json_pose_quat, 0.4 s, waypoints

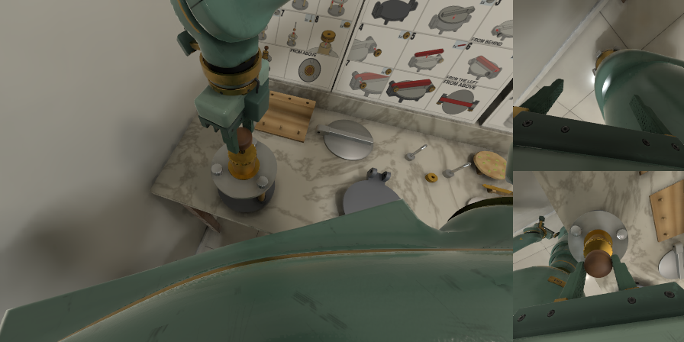R 338 -43 1062, 0 0 -100, 71 -70 0, 42. L 118 235 468, 0 0 -100, 0 -100 0, 110. Base. Head -15 64. Camera 127 -16 1351, 42 -11 -90, -26 -97 0
{"right": {"position": [0.338, -0.043, 1.062], "rotation": [0.000, -0.923, -0.386, 0.001], "gripper": 0.042}, "left": {"position": [0.118, 0.235, 0.468], "rotation": [0.000, 1.000, 0.000, -0.001], "gripper": 0.110}, "base": [0.000, 0.000, 0.000], "head": [-0.261, 1.116]}

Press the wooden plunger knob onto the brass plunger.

{"right": {"position": [0.338, -0.043, 1.068], "rotation": [0.002, -0.920, -0.391, 0.000], "gripper": 0.065}, "left": {"position": [0.119, 0.234, 0.468]}, "head": [-0.261, 1.114]}
